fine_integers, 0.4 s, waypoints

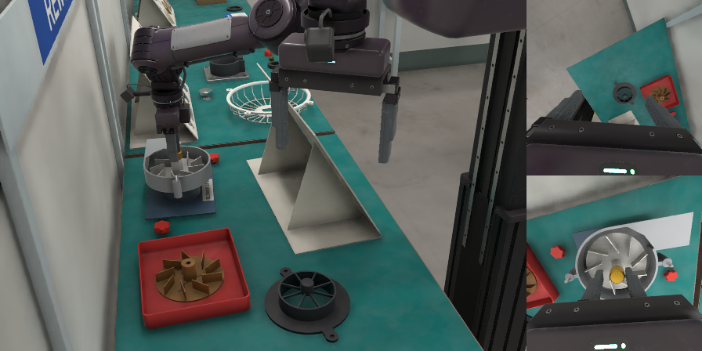R 481 -402 901, 0 0 -100, -22 -97 0, 38. L 344 237 1208, 0 0 -100, 82 -57 0, 110. Base. Camera 562 795 1514, -20 -84 -50, -97 26 -4
48055,-40208,90072,31206,-3535,-34,3767,34418,23742,120758,27860,14504,-3,11000,0,0,0

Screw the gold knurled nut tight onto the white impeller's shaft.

47976,-40241,89987,30056,9245,14,3767,34389,23730,120771,27852,14510,9,11000,-15,-5,-5
